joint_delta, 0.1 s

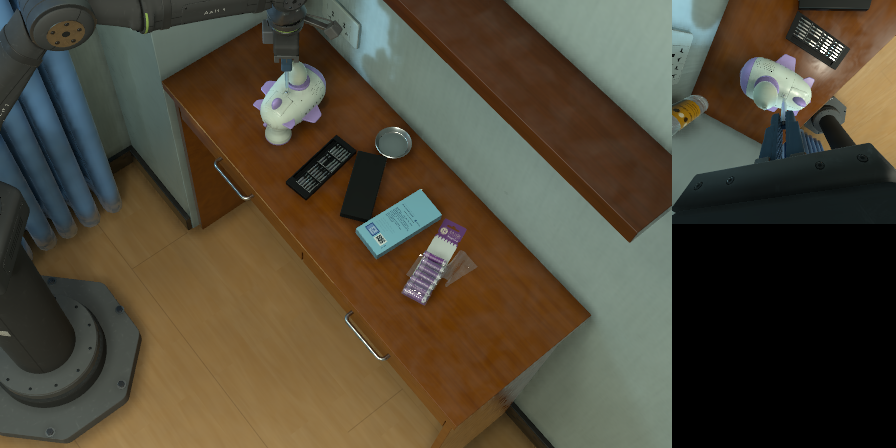R joints 60 51 50 0 79 22, 369 -599 227, 0 0 -100, -99 -13 0, 7. Camera -712 -754 1701, 45 1 -89, 11 -99 4

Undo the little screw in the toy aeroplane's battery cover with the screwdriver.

R500501501500499234493
